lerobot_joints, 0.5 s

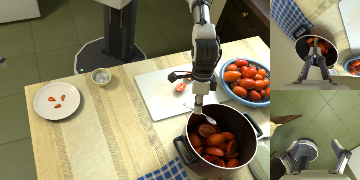R joints 116 0 68 0 -48 0, 679 -248 27, 0 0 -100, 0 -100 0, 96. L joints 136 39 50 -35 -63 -100, 629 677 252, 23 24 -94, -95 -17 -27, 6. Torso joints 543. Camera 1168 637 1001, -55 -20 -81, -43 90 7
{"right_j1.pos": 116.0, "right_j2.pos": 0.1, "right_j3.pos": 67.5, "right_j4.pos": 0.0, "right_j5.pos": -48.4, "right_j6.pos": -0.1, "right_grip.pos": 100, "left_j1.pos": 136.3, "left_j2.pos": 38.7, "left_j3.pos": 49.5, "left_j4.pos": -35.0, "left_j5.pos": -62.8, "left_j6.pos": -100.2, "left_grip.pos": 6, "t1.pos": 542.7}

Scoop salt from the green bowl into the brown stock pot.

{"right_j1.pos": 116.0, "right_j2.pos": 0.1, "right_j3.pos": 67.5, "right_j4.pos": 0.0, "right_j5.pos": -48.4, "right_j6.pos": -0.1, "right_grip.pos": 100, "left_j1.pos": 142.0, "left_j2.pos": 48.2, "left_j3.pos": 50.1, "left_j4.pos": -19.3, "left_j5.pos": -59.4, "left_j6.pos": -109.7, "left_grip.pos": 0, "t1.pos": 542.6}
